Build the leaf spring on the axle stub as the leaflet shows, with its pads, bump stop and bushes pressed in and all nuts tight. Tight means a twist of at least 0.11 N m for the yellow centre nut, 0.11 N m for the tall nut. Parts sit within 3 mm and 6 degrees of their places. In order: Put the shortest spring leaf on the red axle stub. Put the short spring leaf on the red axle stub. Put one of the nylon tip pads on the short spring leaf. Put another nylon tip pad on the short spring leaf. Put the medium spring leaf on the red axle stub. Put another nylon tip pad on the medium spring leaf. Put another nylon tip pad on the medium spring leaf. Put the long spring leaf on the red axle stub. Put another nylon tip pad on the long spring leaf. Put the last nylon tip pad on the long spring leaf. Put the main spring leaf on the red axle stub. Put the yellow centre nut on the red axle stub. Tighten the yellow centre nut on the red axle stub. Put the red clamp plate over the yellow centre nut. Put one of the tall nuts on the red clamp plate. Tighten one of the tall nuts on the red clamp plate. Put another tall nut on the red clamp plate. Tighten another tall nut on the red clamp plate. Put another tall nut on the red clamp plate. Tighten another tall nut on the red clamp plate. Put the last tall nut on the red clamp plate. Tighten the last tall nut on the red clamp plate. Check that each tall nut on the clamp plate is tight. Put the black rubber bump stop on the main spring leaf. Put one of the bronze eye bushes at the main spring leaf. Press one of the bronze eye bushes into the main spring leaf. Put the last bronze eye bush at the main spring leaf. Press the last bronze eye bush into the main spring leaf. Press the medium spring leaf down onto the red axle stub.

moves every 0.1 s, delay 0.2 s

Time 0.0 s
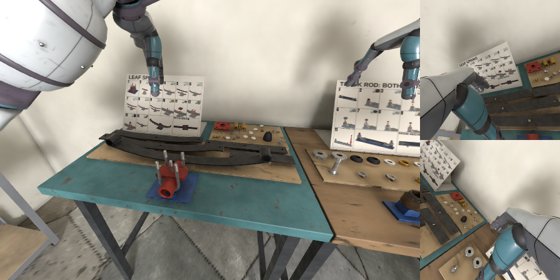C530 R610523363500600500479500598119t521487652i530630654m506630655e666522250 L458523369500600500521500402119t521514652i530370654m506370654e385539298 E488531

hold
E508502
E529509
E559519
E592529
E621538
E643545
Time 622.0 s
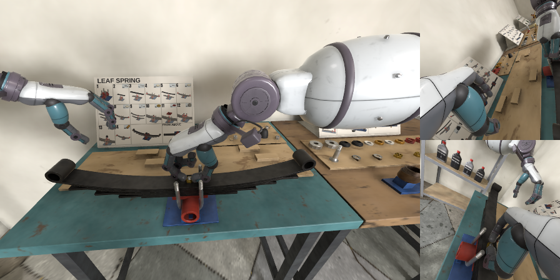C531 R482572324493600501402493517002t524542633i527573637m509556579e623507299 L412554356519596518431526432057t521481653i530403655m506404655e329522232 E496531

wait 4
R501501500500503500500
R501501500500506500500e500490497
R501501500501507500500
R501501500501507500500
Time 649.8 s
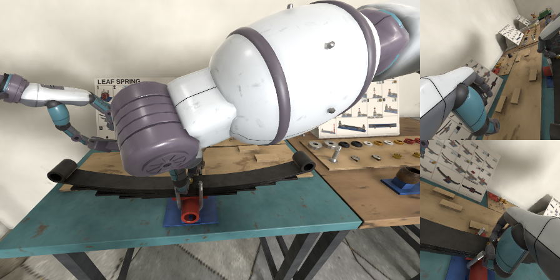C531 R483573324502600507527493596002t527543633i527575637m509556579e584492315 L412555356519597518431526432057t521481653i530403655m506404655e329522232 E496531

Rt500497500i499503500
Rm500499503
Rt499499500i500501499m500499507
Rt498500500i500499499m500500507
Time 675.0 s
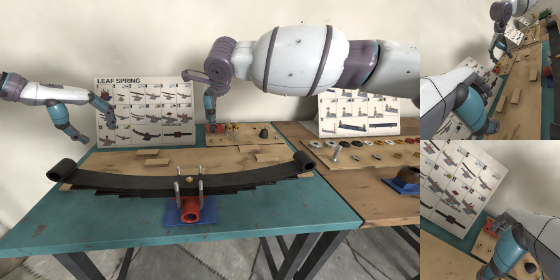C531 R497564396500600499494501600096t521500653i530616654m506617654e601511315 L412554356519597518431526432057t521481653i530403655m506404655e329522232 E496531

R505518545e482514511
R505517544
R504515540
R504514535e481511509
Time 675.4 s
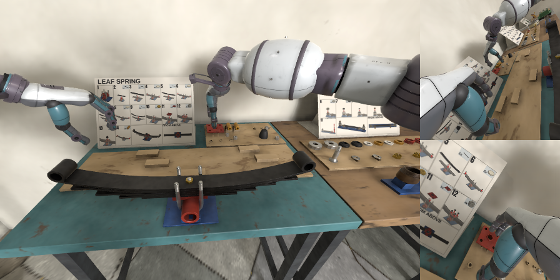C531 R499570416500600498493502600096t521500653i530616654m506617654e593517320 L412555356519597518431526432057t521481653i530403655m506404655e329522232 E496531

R503514527
R501516518
R500518509
R500517503
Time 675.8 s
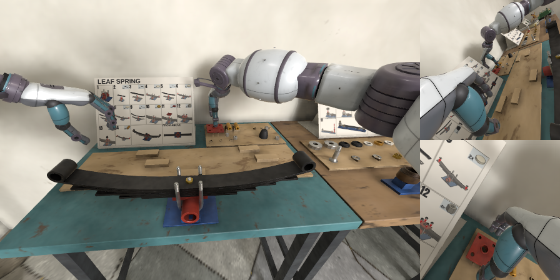C531 R501578432500600499493501600096t521500653i530616654m506617654e585523324 L412555356519597518431526432057t521481653i530403655m506404655e329522232 E496531

R501513499
R501507499
R500503500
hold
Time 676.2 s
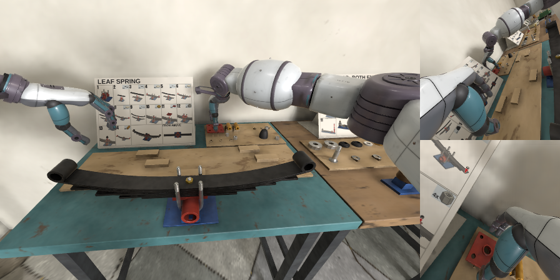C531 R502584433500600499493501600096t521500653i530616654m506617654e585526324 L412555356519597518431526432057t521481653i530403655m506404655e329522232 E496531

R500500500
hold
hold
hold
R500502501
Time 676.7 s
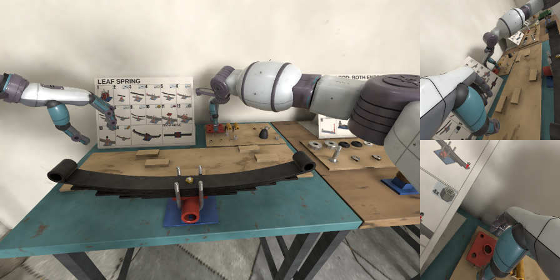C531 R502584434500600500493500600096t521500653i530616654m506617654e585526324 L412555356519597518431526432057t521481653i530403655m506404655e329522232 E496531

R500505502
R500508502e498501501
R500510502
R500509501
R500508500
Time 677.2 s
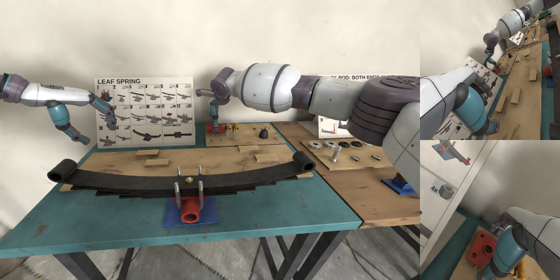C531 R502586434500600500493500600096t521500653i530616654m506617654e584527324 L412555356519597518431526432057t521481653i530403655m506404655e329522232 E496531

R500505499
hold
hold
hold
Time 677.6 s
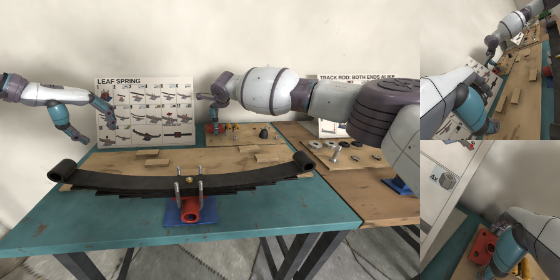C531 R502589434500600500493500600096t521500653i530616654m506617654e584528325 L412554356519597518431526432057t521481653i530403655m506404655e329522232 E496531

Rt500502500i500495500m500496500
Rt500504500i500494500m500495500
Ri500494500m500495500
Rt500504500i500494500m500495500
Rt500504500i500494500m500495500
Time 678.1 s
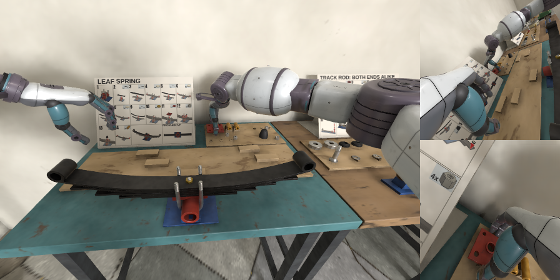C531 R502589434500600500493500600089t521502653i530611654m506613654e585528325 L412554356519597518431526432057t521481653i530403655m506404655e329522232 E496531

Ri500494500m500495500
Rt500504500i500499500m500495500
Rt500500499i500498500m499500500
Rt500511500i500491500m500497499
Rt501524499i500483499m500493499
Rt502532498i500478499m500490499
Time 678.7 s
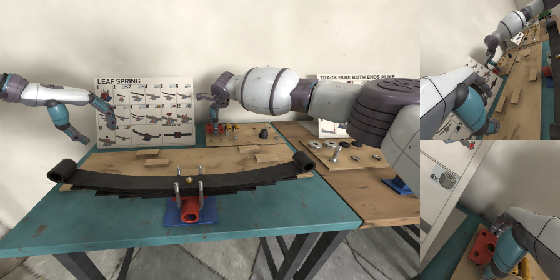C531 R502589434500600500493500600081t521505653i530607654m506608654e585528324 L412555356519597518431526432057t521481653i530403655m506404655e329522232 E496531

Rm500490499
Rt502533497i500477498m500488499
hold
R500500500
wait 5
R500499500
R499497500
R499494500
R500491500
R501489499
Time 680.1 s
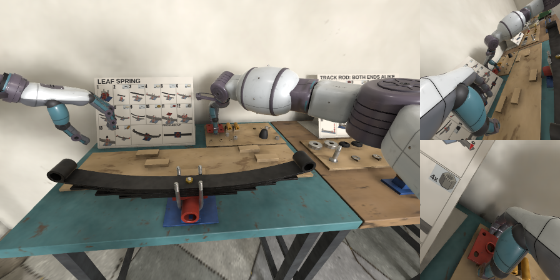C531 R502589434500600500493500600078t521507653i530605655m506606655e584528324 L412555356519597518431526432057t521481653i530403655m506404655e329522232 E496531

R501489499
R500489499
R500492499
R500495499
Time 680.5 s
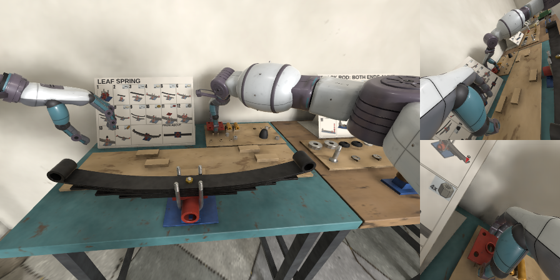C531 R502585434499600500493500600078t521507653i530605655m506606655e585527324 L412554356519597518431526432057t521481653i530403655m506404655e329522232 E496531

hold
R500498500
hold
R500498500
R500495499
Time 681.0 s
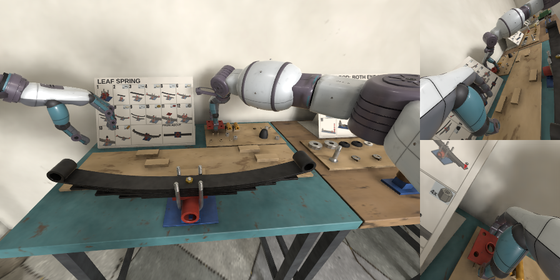C531 R502584434499600500493500600078t521507653i530605655m506606655e585526324 L412555356519597518431526432057t521481653i530403655m506404655e329522232 E496531

R500490497e501492499
R500485495
R500480493
R498476489
R497475484
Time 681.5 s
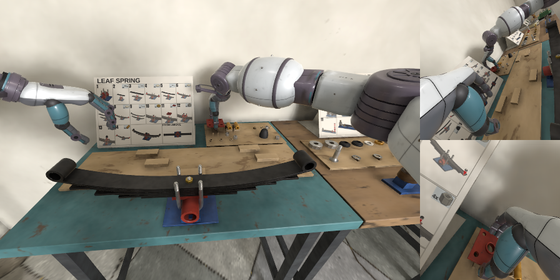C531 R502580433500600500493500600078t521507653i530605655m506606655e585523323 L412554356519597518431526432057t521481653i530403655m506404655e329522232 E496531

R497479477e512485493
R496485471
R494488467
R494492465e514492493
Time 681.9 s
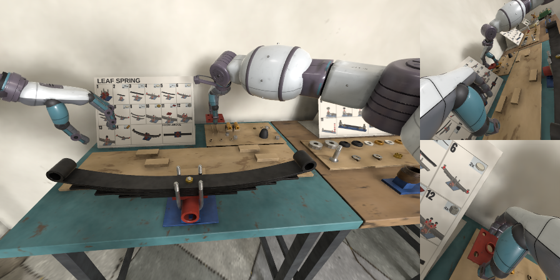C531 R501572426499600500493500600078t521507653i530605655m506606655e589519322 L412554356519597518431526432057t521481653i530403655m506404655e329522232 E496531

R492491465
R492490464e511490493
R492489462
R493490461e511488492
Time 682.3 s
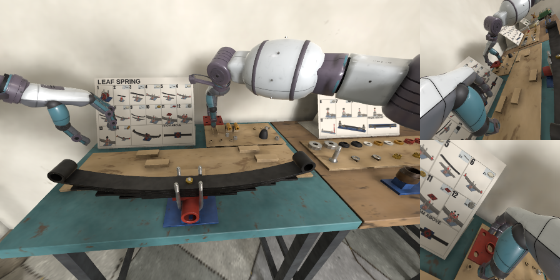C531 R498569412499600501493499600078t521507653i530605655m506606655e596516318 L412555356519596518431526432057t521481653i530403655m506404655e329522232 E496531

R494489462
R494491463
R494493464
R494491465e506490494
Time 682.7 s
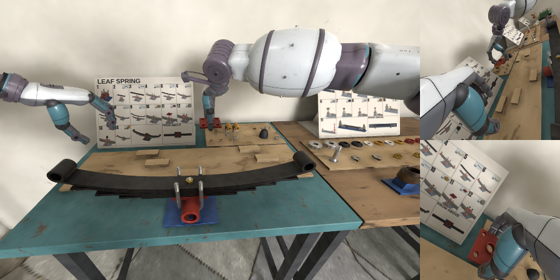C531 R495564396499600501493499600078t521507653i530605655m506606655e600511315 L412555356519596518431526432057t521481653i530403655m506404655e329522232 E496531

R493490464
R492490463
R492491463e502490496
R492490464
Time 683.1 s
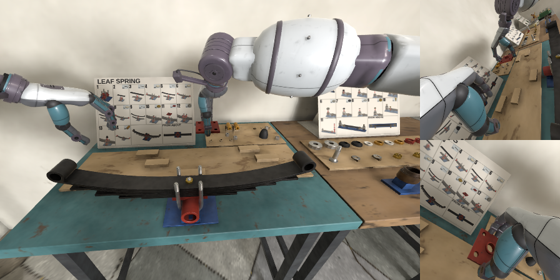C531 R493561381499600501493499600078t521507653i530605655m506606655e604508312 L412555356519597518431526432057t521481653i530403655m506404655e329522232 E496531

R492490464
R492491464e499489496
R493492464
R494494464
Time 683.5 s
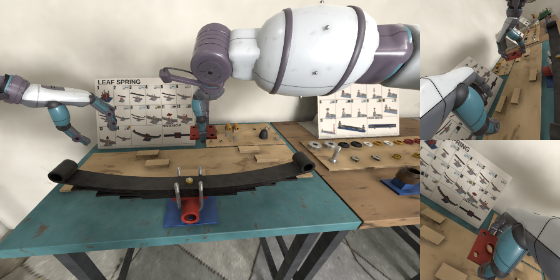C531 R489559366499600500493499600078t521507653i530605655m506606655e605505311 L412555357519597518431526432057t521481653i530403655m506404655e329522232 E496531

R494496463e498491498
R494499463
R494501463
R494503464e494493500
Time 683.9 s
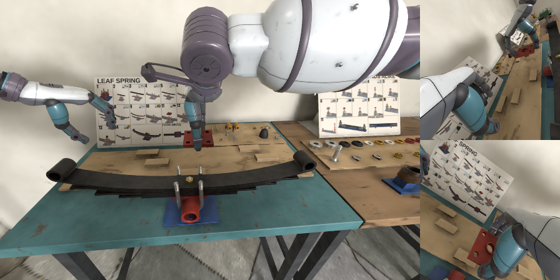C531 R486556350499600500493500600078t521507653i530605655m506606655e604500309 L412554356519597518431526432057t521481653i530403655m506404655e329522232 E496531

R493502464
R492500465
R493501470e490492502
R495503476
